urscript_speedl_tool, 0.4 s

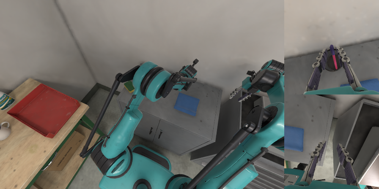R 600 658 400, 0 100 0, 90 0 -43, 41. L 349 688 647, 31 69 65, 90 0 -44, 31. Camera 816, 0 84 54, 100 0 0

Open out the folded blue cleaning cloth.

speedl(in_tool([0.003, -0.001, 0.000, 0.00, 0.00, 0.00]), a=5) # right
rq_move(165) # right
speedl(in_tool([0.074, 0.026, -0.153, 0.05, -0.13, -0.13]), a=5) # left
rq_move(186) # left
